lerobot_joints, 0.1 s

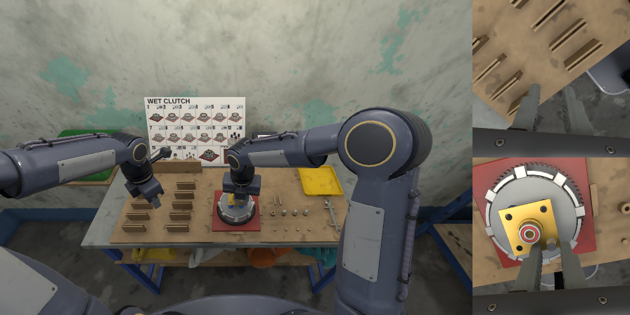R joints -22 42 7 99 -29 53 56, 440 -23 113, 0 0 -100, -14 -99 0, 20. L joints 23 19 28 109 -34 60 -22, 413 246 164, 0 0 -100, -71 -70 0, 24. Torso joints 587. Base. Camera 54 0 723, 70 -1 -72, -1 -100 0
{"right_j1.pos": -21.8, "right_j2.pos": 41.9, "right_j3.pos": 7.5, "right_j4.pos": 98.5, "right_j5.pos": -29.0, "right_j6.pos": 53.3, "right_j7.pos": 56.0, "right_grip.pos": 18, "left_j1.pos": 22.9, "left_j2.pos": 19.1, "left_j3.pos": 28.3, "left_j4.pos": 109.4, "left_j5.pos": -34.1, "left_j6.pos": 60.0, "left_j7.pos": -22.3, "left_grip.pos": 22, "t1.pos": 587.5, "forward.pos": 0.0, "left.pos": 0.0, "turn_left.pos": 0.0}

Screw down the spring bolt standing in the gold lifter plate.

{"right_j1.pos": -16.2, "right_j2.pos": 42.2, "right_j3.pos": 14.6, "right_j4.pos": 99.0, "right_j5.pos": -34.4, "right_j6.pos": 55.0, "right_j7.pos": 30.2, "right_grip.pos": 22, "left_j1.pos": 22.9, "left_j2.pos": 19.1, "left_j3.pos": 28.3, "left_j4.pos": 109.4, "left_j5.pos": -34.0, "left_j6.pos": 60.0, "left_j7.pos": -22.3, "left_grip.pos": 22, "t1.pos": 587.4, "forward.pos": 0.0, "left.pos": 0.2, "turn_left.pos": 0.0}
